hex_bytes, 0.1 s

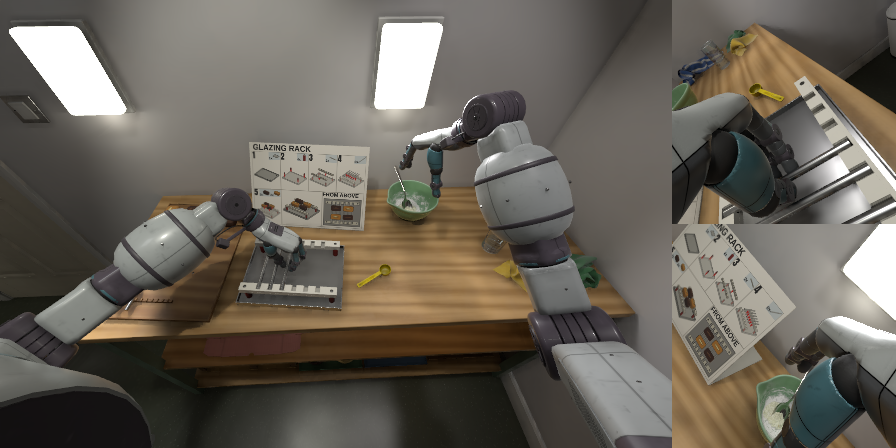R 239 445 599, 0 100 0, -43 0 90, 119, tips 21 -14 152, 30 130 154, 6 130 155. L -148 658 450, 0 100 0, -100 0 5, 4, tips 21 -45 153, 34 -70 154, 9 -70 155. Base. Camera 726, 0 73 68, 100 0 0

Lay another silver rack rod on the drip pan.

800800800800800800000800800800800800800800800800800800800800800800F4D7FA8278078017E68008017E6807800800800
